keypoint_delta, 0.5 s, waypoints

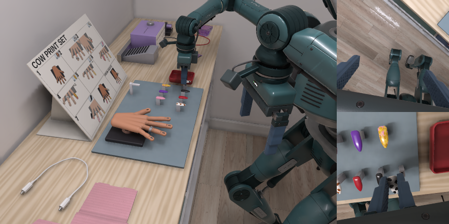R 67 592 1000, 0 100 0, 14 0 99, 16. L 182 389 469, 0 100 0, -19 0 98, 110. Base. Camera 666, 1 60 80, 100 -1 0

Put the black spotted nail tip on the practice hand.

R415489369519501507481501492 L500500500
